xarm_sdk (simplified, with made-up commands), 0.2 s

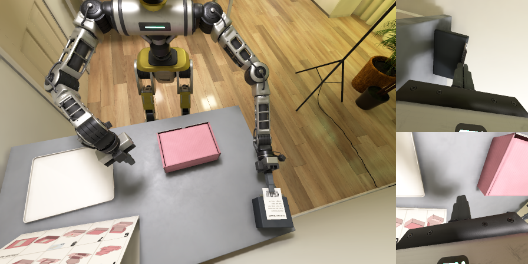R 557 -112 146, 11 27 -96, -55 82 17, 0. L 689 430 80, 99 -6 -13, 13 -1 99, 0. Base. Camera 802 78 801, -47 10 -87, 9 99 6
right.set_servo_cartesian([557.4, -112.5, 145.8, 170.2, 13.8, -148.8])
right.set_gripper_position(0)
left.set_servo_cartesian([688.7, 429.5, 79.8, 97.6, 0.0, 86.4])
left.set_gripper_position(2)
base.move(0.0, 0.0, 0.0)

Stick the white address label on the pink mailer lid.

right.set_servo_cartesian([557.9, -112.2, 145.4, 170.2, 13.8, -148.8])
left.set_servo_cartesian([688.5, 429.6, 75.7, 98.2, 0.0, 86.4])
left.set_gripper_position(0)
